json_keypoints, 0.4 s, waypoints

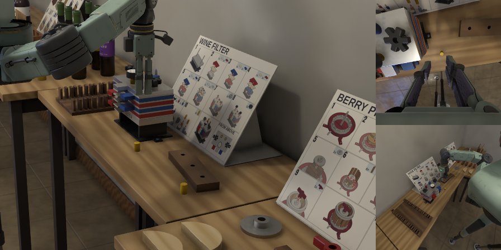R 574 38 186, 0 1 -100, 28 -96 -1, 34. Base. Camera 664 -1549 655, 2 94 -34, 100 -1 3
{"arm": {"points": [573.6, 37.7, 305.9, 566.2, 64.4, 186.0, 581.3, 12.5, 185.8]}, "base": [0.0, 0.0, 0.000]}

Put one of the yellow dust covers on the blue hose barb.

{"arm": {"points": [564.6, 19.9, 150.3, 557.1, 46.1, 30.4, 572.1, -5.8, 30.2]}, "base": [0.1, 0.0, 0.000]}
